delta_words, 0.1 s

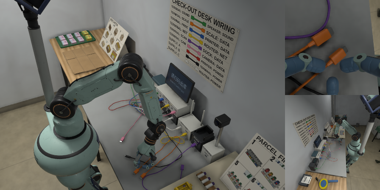R -16 1085 726, -34 86 -37, -93 -26 26, 24, tips 0 -20 133, 17 10 132, -17 10 133. Base. Camera 1112, 0 63 77, 100 0 0

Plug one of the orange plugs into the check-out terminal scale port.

R left 7 down 16 near 7 tipaway 0 close 1t500500500i500500500m500500500
